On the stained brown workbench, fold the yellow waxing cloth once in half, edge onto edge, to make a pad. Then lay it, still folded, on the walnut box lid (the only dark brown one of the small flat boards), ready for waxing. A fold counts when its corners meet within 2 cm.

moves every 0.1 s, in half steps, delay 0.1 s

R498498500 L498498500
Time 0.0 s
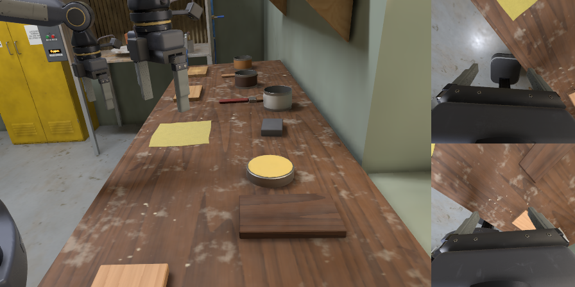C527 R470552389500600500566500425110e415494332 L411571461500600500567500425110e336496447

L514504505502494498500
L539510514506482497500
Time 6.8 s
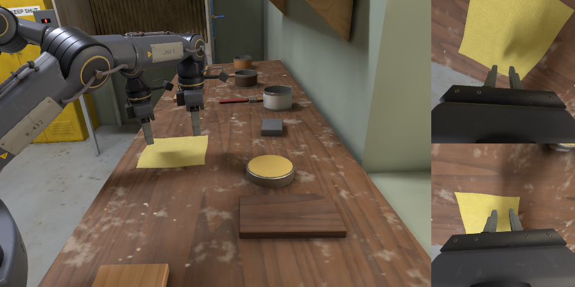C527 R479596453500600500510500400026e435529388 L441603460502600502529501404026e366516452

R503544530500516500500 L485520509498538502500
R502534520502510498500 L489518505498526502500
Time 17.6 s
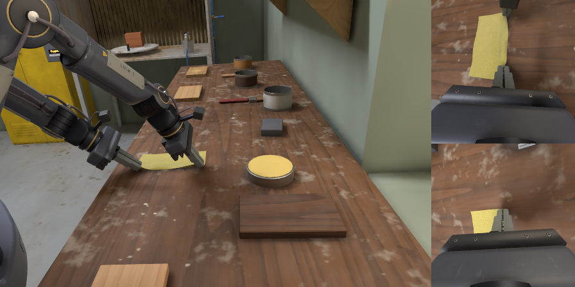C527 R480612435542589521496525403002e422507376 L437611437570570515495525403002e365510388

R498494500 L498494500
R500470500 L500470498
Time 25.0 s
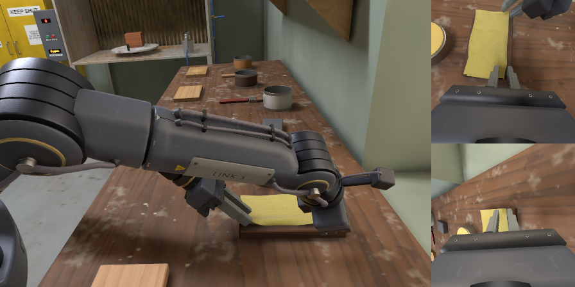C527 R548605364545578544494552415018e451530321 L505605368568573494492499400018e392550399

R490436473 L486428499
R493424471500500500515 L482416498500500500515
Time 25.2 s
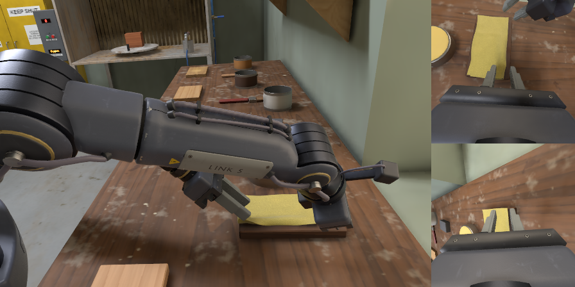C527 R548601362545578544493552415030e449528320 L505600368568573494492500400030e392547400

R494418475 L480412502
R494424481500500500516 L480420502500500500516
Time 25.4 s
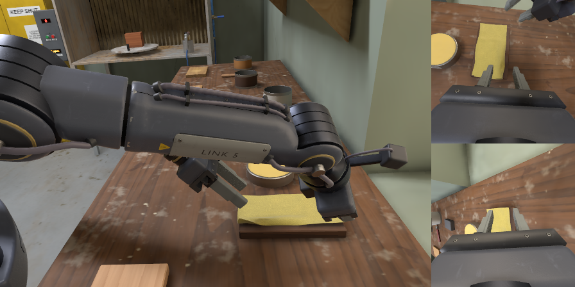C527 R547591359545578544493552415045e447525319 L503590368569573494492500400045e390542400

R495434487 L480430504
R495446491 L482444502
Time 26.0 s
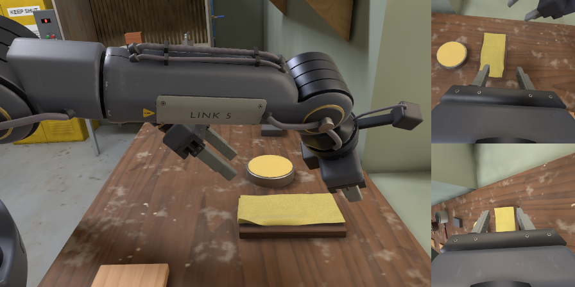C527 R547578356545578544493552415060e443520319 L500576369568573494492500400060e386533402

hold
hold
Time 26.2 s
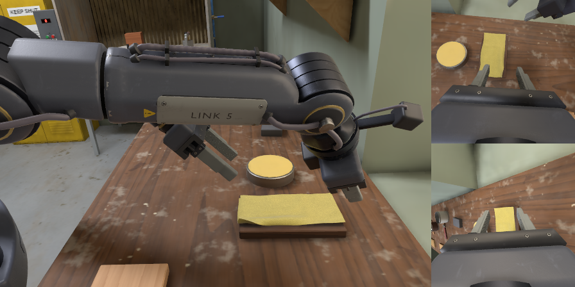C527 R547578356545578544493552415060e443520319 L500576369568573494492500400060e386533402

hold
hold
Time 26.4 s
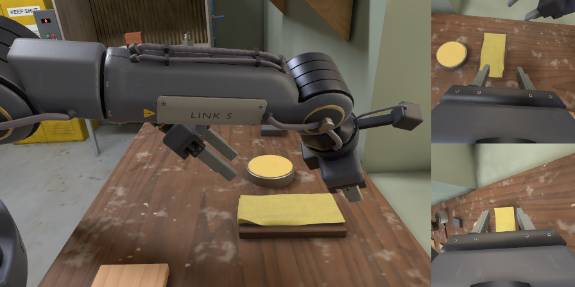C527 R547578356545578544493552415060e443520319 L500576369568573494492500400060e386533402

hold
hold
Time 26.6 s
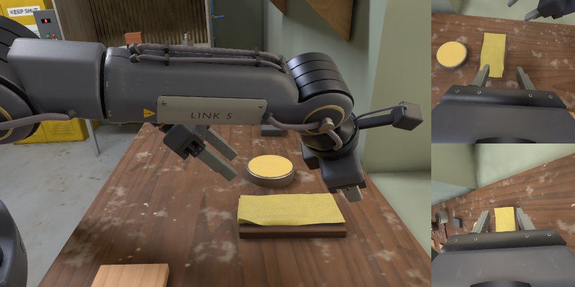C527 R547578356545578544493552415060e443520319 L500576369568573494492500400060e386533402

hold
hold
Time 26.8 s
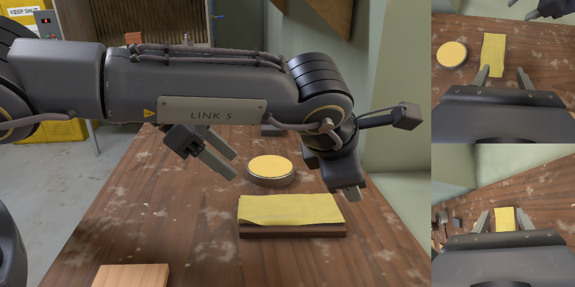C527 R547578356545578544493552415060e443520319 L500576369568573494492500400060e386533402

done
